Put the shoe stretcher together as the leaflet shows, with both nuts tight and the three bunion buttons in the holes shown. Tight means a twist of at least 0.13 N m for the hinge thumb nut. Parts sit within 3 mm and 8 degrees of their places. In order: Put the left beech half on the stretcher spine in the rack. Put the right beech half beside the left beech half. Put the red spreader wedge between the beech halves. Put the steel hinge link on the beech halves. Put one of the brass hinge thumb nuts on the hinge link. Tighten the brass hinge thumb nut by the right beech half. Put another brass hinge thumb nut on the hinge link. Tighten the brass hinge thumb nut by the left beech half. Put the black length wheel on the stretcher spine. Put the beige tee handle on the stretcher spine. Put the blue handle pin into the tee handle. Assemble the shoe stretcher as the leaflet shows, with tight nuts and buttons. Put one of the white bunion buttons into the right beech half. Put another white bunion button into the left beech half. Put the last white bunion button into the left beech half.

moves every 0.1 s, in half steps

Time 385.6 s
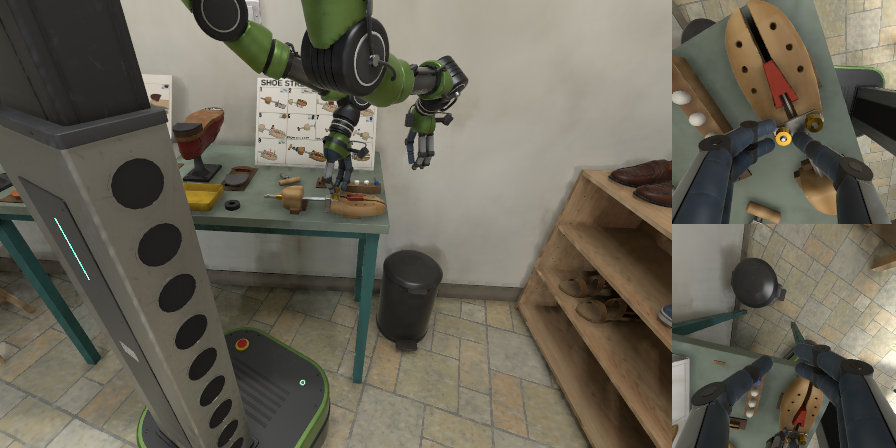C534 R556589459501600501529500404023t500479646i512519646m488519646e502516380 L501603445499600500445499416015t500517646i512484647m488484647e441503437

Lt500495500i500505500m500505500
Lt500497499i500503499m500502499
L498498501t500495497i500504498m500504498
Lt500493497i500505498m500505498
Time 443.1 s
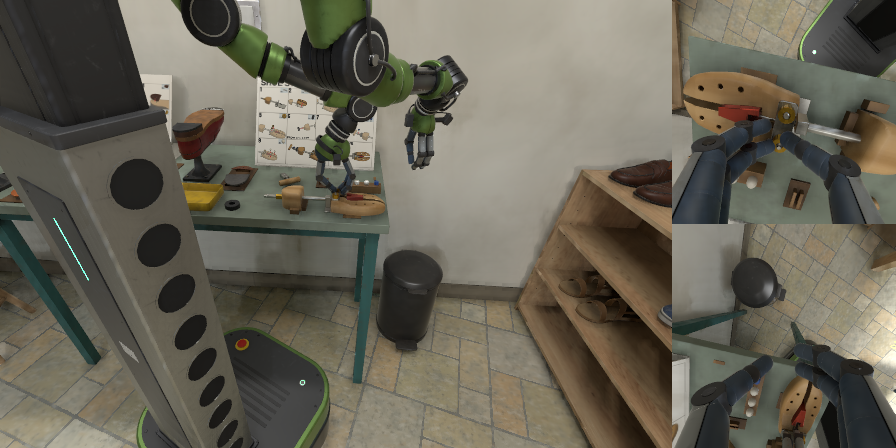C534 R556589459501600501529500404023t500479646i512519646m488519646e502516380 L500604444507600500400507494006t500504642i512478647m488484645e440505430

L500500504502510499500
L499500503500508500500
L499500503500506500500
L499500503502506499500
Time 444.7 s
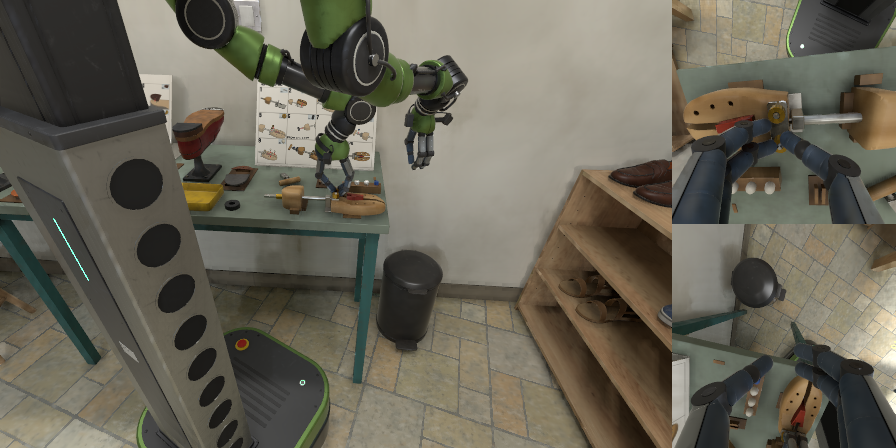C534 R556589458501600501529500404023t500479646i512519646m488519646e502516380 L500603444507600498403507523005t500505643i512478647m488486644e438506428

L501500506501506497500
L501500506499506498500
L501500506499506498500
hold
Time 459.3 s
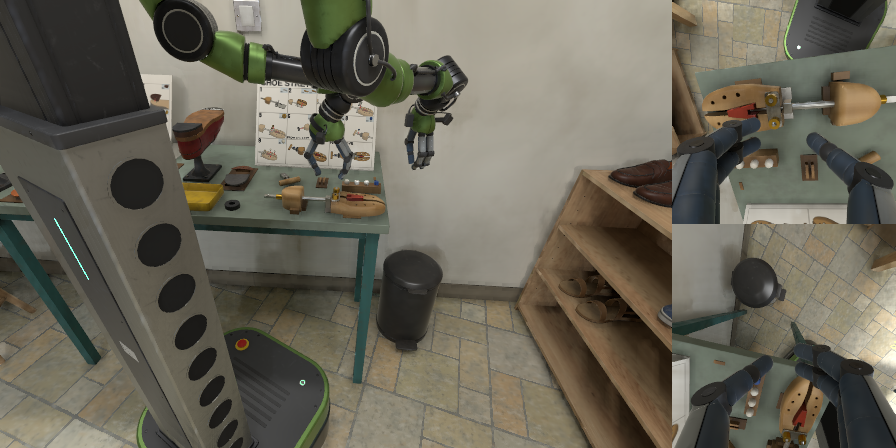C534 R556589459501600501529500404023t500479646i512519646m488519646e502516380 L496591445507600499403507525049t500533645i512466647m488467646e427511427

L481500498504494494500
L468500497506488489500m500499500
L453498500509482482500
L440496499510478480500
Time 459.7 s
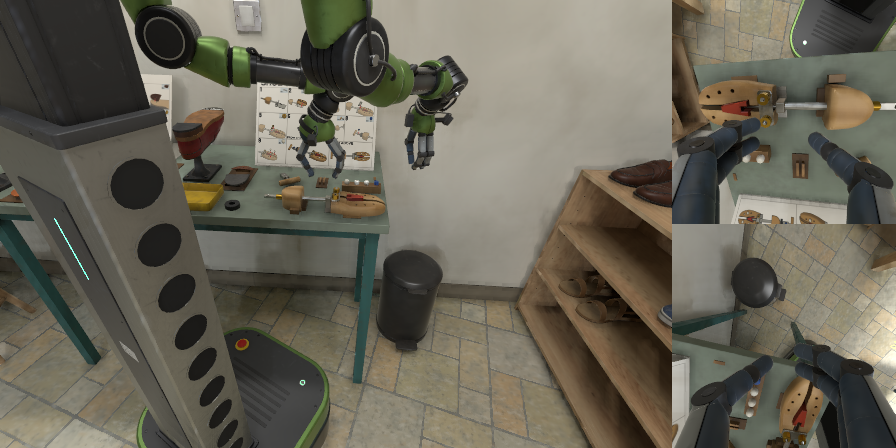C534 R556589459501600501529500404023t500479646i512519646m488519646e502516380 L491591445515599504403514517052t500535646i512466647m488466647e419514425

L432494496513476476500
L427494494515474475500
L423496491515472475500
L421496492515468480500
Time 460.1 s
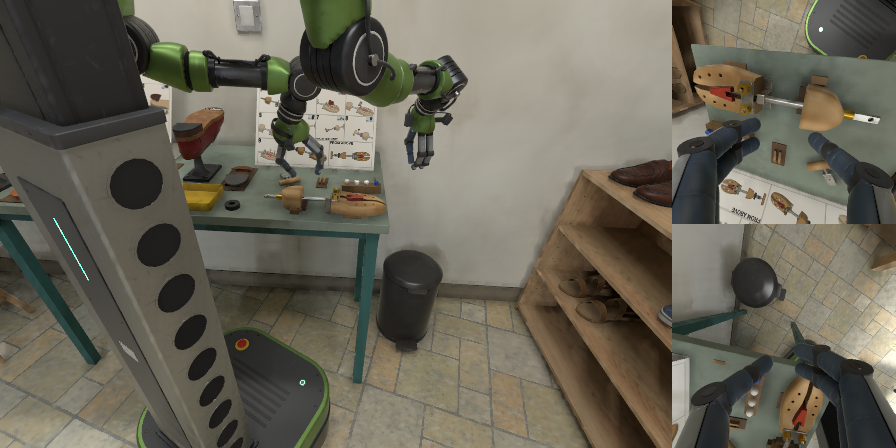C534 R556589459501600501529500404023t500479646i512519646m488519646e502516380 L478590444528595516404527503052t500535646i512466647m488466647e398518422

L423496491515466484500
L423494491514464491500
L421492491515462493500
L422494490514462496500
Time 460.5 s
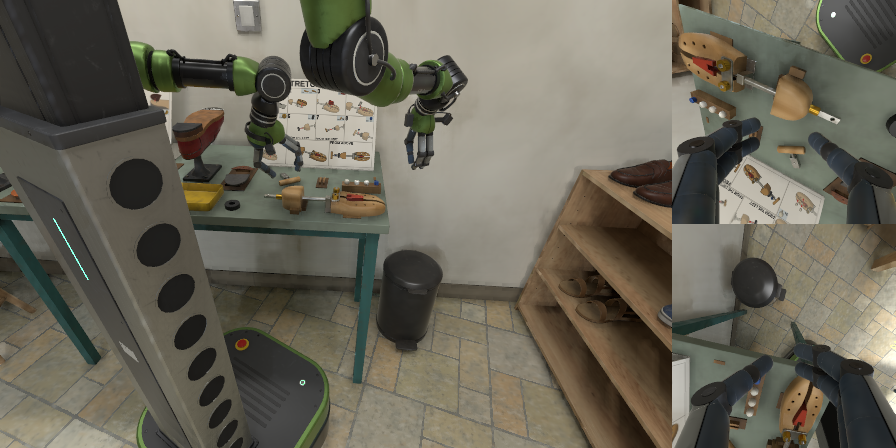C534 R556589459501600501529500404023t500479646i512519646m488519646e502516380 L464589443528591531407534484052t500535646i512466647m488466647e382518419

L424498489514462496500
L426504488513462500500
L429508489511462506500
L433514489510462508500
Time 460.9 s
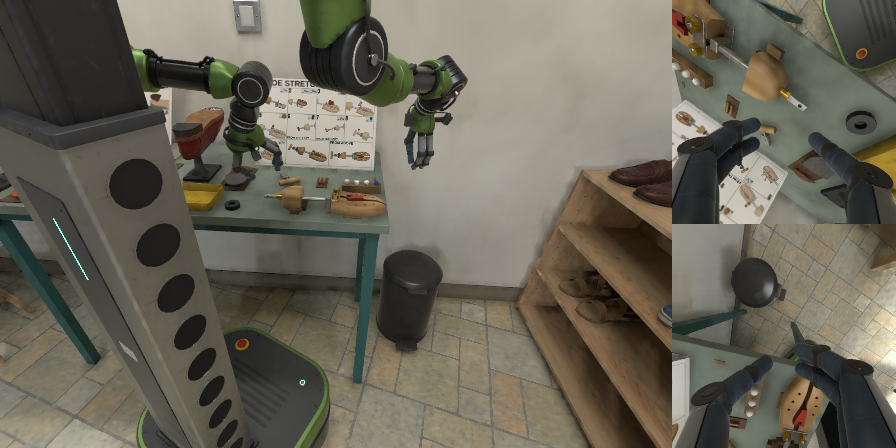C534 R556589459501600501529500404023t500479646i512519646m488519646e502516380 L451590442518588544413535465052t500535646i512466647m488466647e373516420

L436518490510462511500
L439522491510464513500
L446524492509464514500
L451528494509464515500
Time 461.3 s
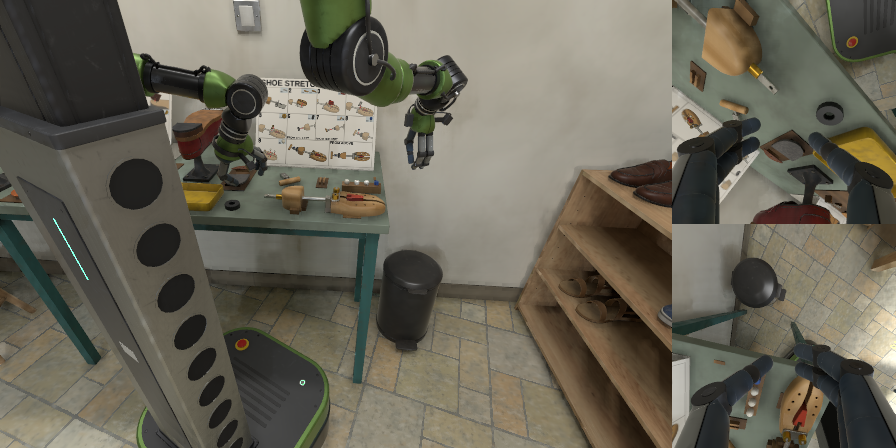C534 R556589459501600501529500404023t500479646i512519646m488519646e502516380 L441594440501586551421532448052t500535646i512466647m488466647e371516420

L455530492507466521500
L457534493506468523500
L462540494505468524500
L466544494505468524500
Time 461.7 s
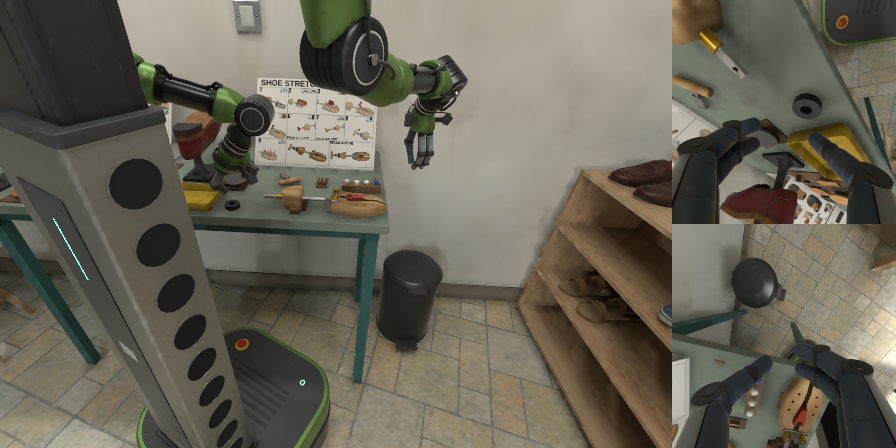C534 R556589459501600501529500404023t500479646i512519646m488519646e502516380 L433601440478582553429524434052t500535646i512466647m488466647e377517420

L471542496504472522500
L477538498503476521500
L483532497502480514500
L488524499502486510500
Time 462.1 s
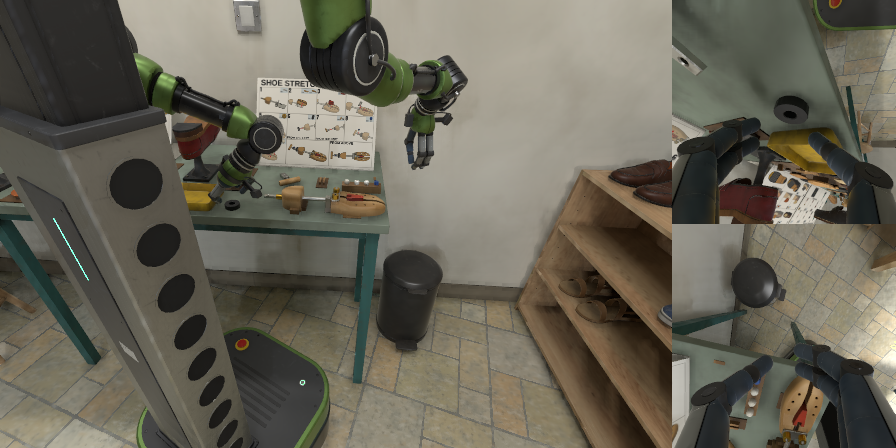C534 R556589459501600501529500404023t500479646i512519646m488519646e502516380 L429607439461577550437517424052t500535646i512466647m488466647e386518420

hold
hold
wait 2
L499500498
hold
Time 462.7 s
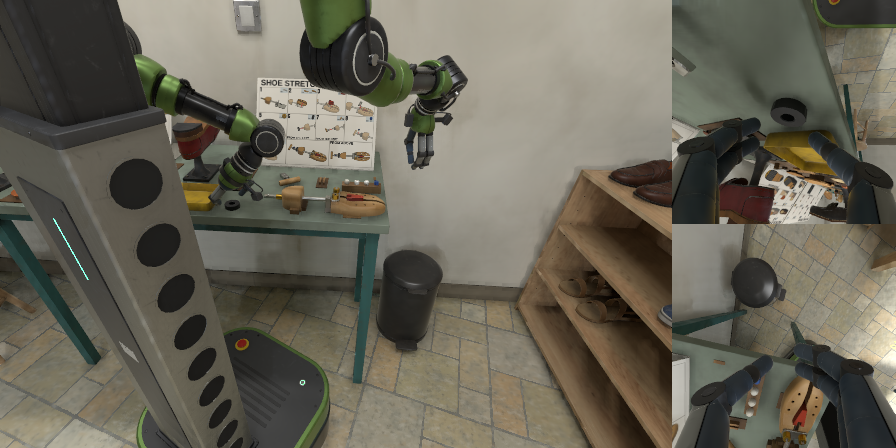C534 R556589459501600501529500404023t500479646i512519646m488519646e502516380 L428608439459577550438517423052t500535646i512466647m488466647e388518420

L498504496
L498508496500498500500
L500510496
L500512496
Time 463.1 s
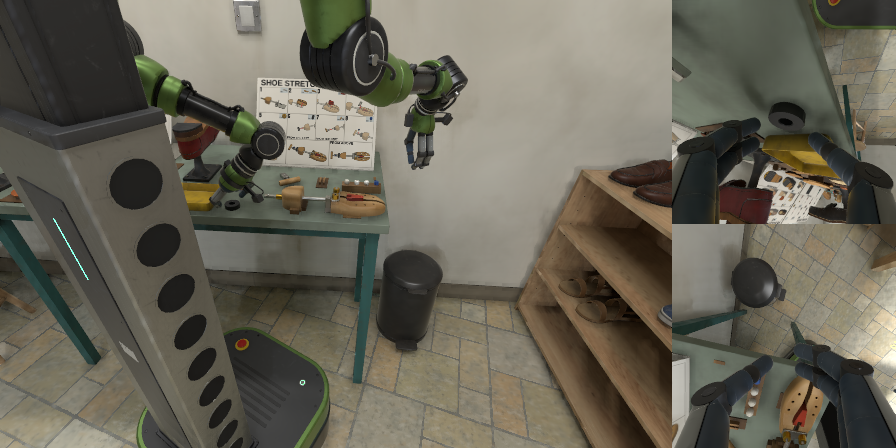C534 R556589459501600501529500404023t500479646i512519646m488519646e502516380 L428610439459576549439517423052t500535646i512466647m488466647e389518420

L498512496
L497510497
L499508498
L499508498
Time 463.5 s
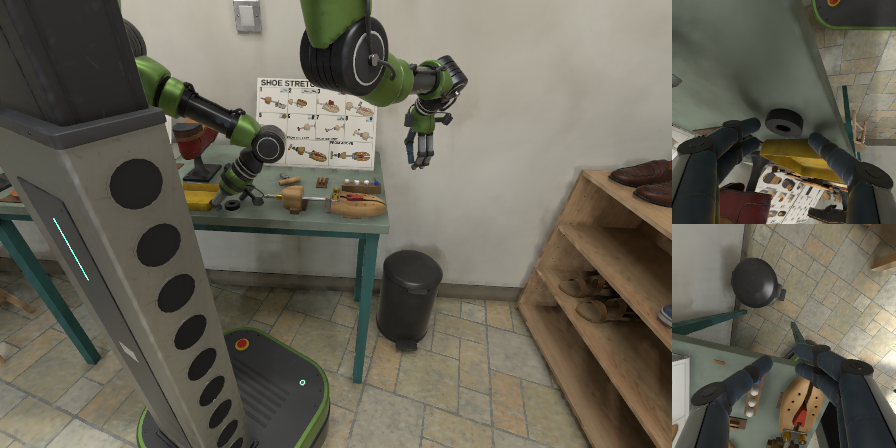C534 R556589459501600501529500404023t500479646i512519646m488519646e502516380 L428612438458576549439516423052t500535646i512466647m488466647e390518420

L499508498
L497506499
L497506499
L500500500
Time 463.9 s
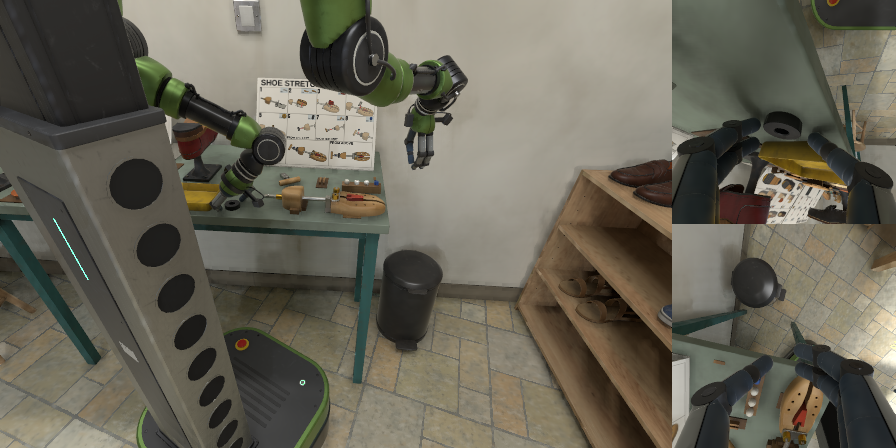C534 R556589459501600501529500404023t500479646i512519646m488519646e502516380 L428613438458576549439516423051t500535646i512466647m488466647e391518421

L500498500
Lt500501500
hold
L497500499
hold
L497500499498500501500t500498500i500501500m500501500
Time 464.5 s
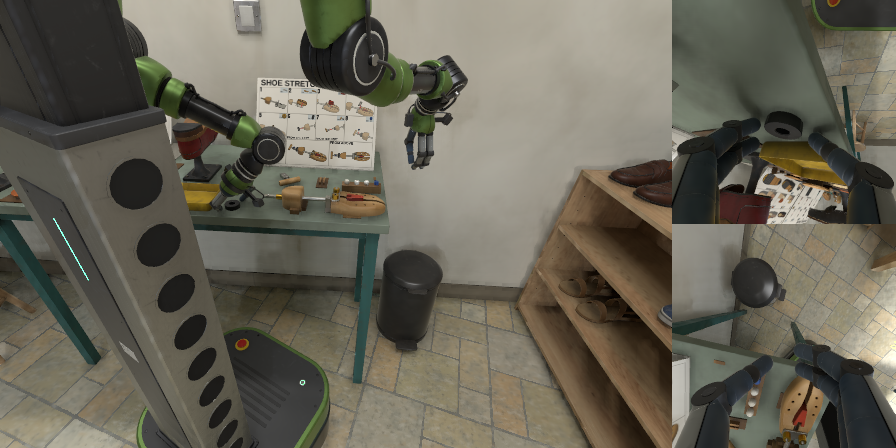C534 R556589459501600501529500404023t500479646i512519646m488519646e502516380 L428612438458577549439516423052t500535646i512466647m488466647e391518421

L498500501496500502500t500494499i500505499m500504500
L500500504497500503500t500489498i500509499m500508499
L502502504495500504500t500486497i500511498m500511498
L502502504495500504500t500502500i500499500m500499500
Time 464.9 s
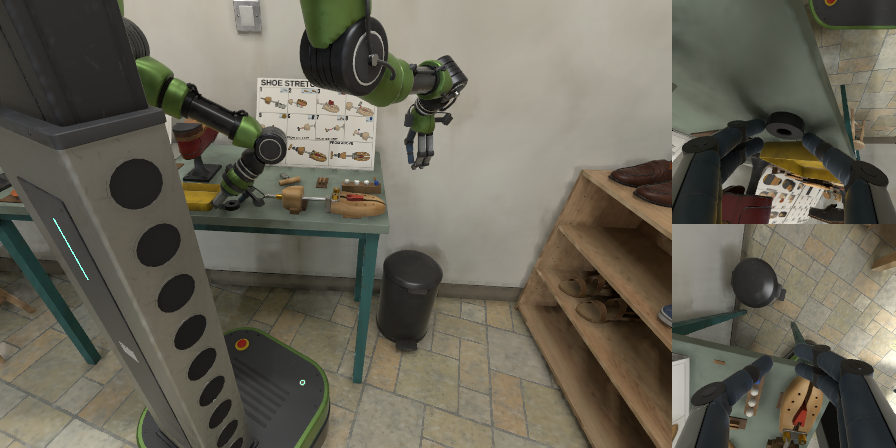C534 R556589459501600501529500404023t500479646i512519646m488519646e502516380 L429613439457577548438514422037t500527644i512472646m488473646e392518421

L501502502497500503500m500496501
L498502501499500503500t500508501i500496500
Lt500504501
Lt500501500i500499500
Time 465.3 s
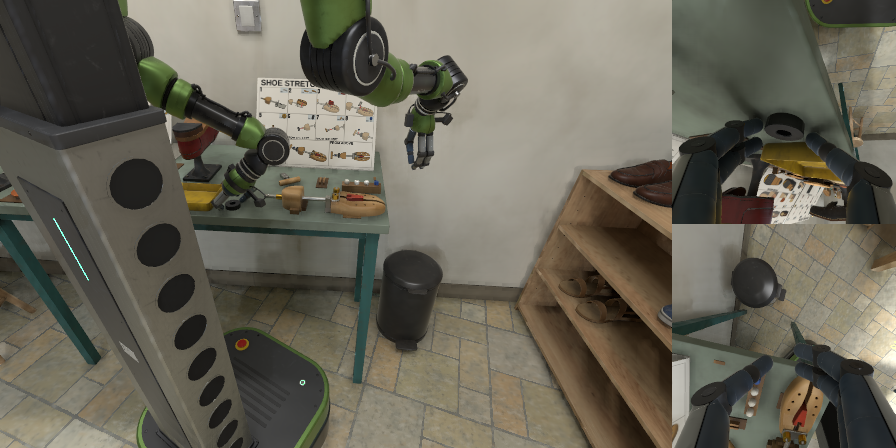C534 R556589459501600501529500404023t500479646i512519646m488519646e502516380 L429613439456577546438511422047t500533645i512469646m488469647e394518421

Lt500499500
hold
hold
hold
hold
L501498497
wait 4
L500502500
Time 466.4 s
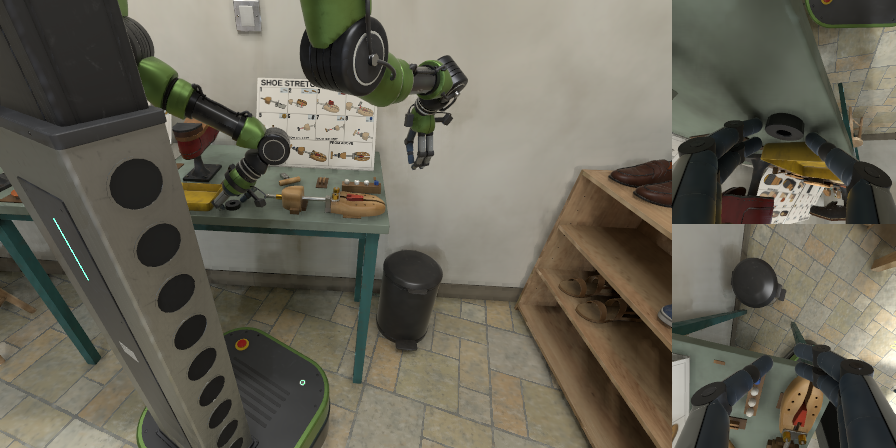C534 R556589459501600501529500404023t500479646i512519646m488519646e502516380 L429613439456577546438511422046t500532645i512469646m488469647e394518421

hold
hold
L497502499
hold
L497500499t500500501i500501501
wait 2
L497500499
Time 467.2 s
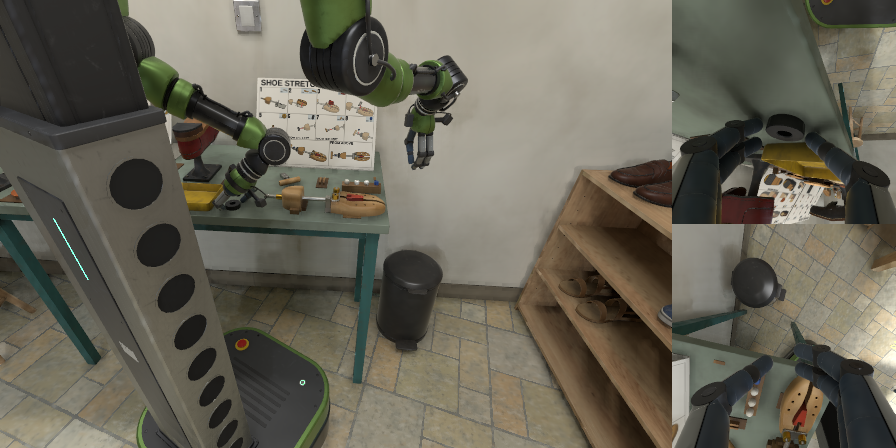C534 R556589459501600501529500404023t500479646i512519646m488519646e502516380 L429613439456577546438511422046t500532646i512469647m488469647e395518421

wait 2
Lt500497500i500503500m500502500
Lt500494500i500506500m500505500
hold
Lt500495500i500506500m500505500
Lt500496499i500504499
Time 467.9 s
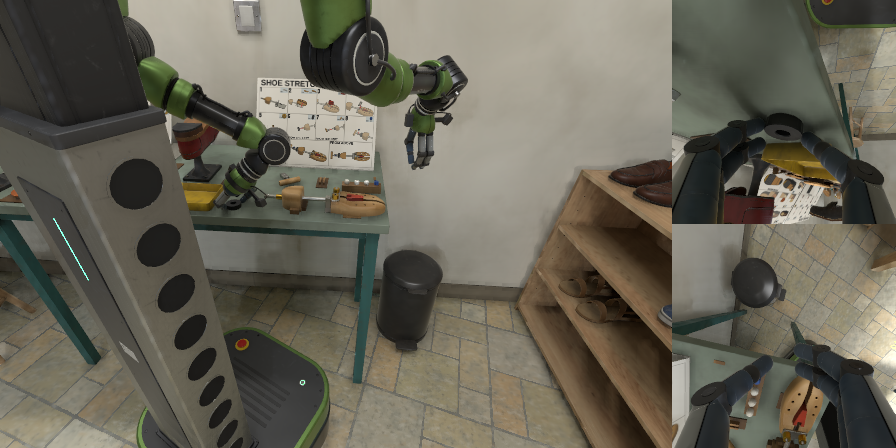C534 R556589459501600501529500404023t500479646i512519646m488519646e502516380 L429613439456577547438512422037t500527646i512471647m488474647e395518421

Lt500491498i500508498m500505499
Lt500487496i500512497m500508498
Li500513497
Lt500490497m500506498
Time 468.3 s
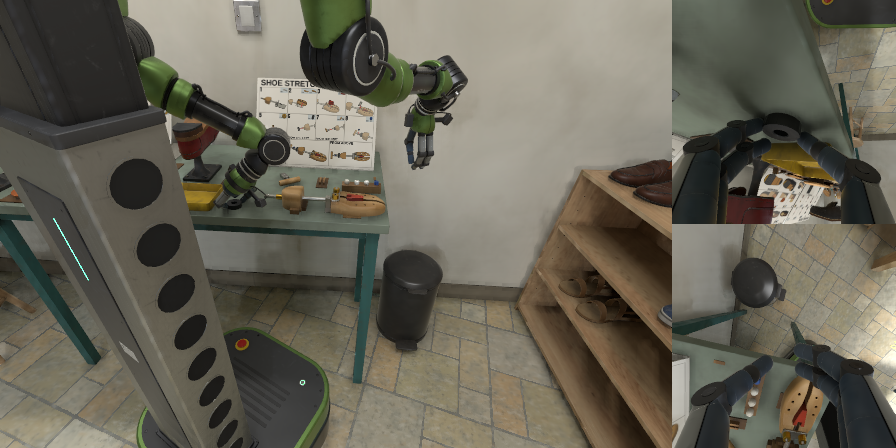C534 R556589459501600501529500404023t500479646i512519646m488519646e502516380 L429613439456577547438512422030t500523645i512470647m488480645e394518421

Lt500493498i500512498m500502500
Lt500495499i500511498m500499501
Li500510498
Lt500497499i500509498m500497500
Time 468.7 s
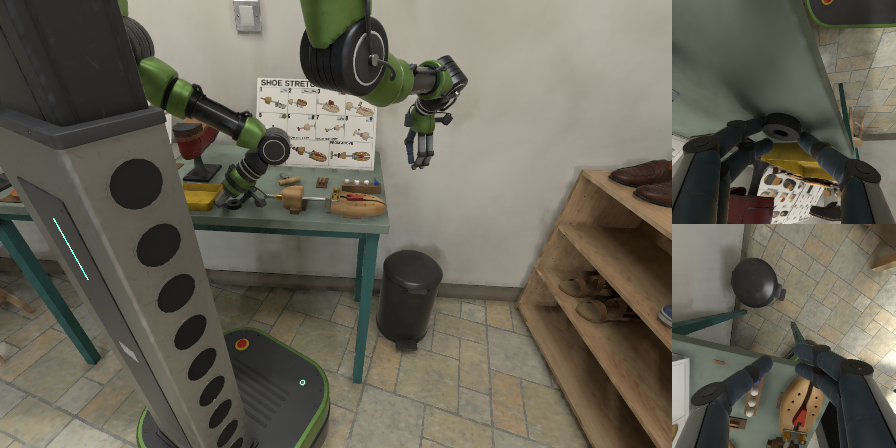C534 R556589459501600501529500404023t500479646i512519646m488519646e502516380 L429613439456577547438512422030t500523645i512470647m488481646e394518421

L498498501t500497499m500497500
L498496501t500498499i500508498
L498490501t500496499i500510498
L499486498i500509498
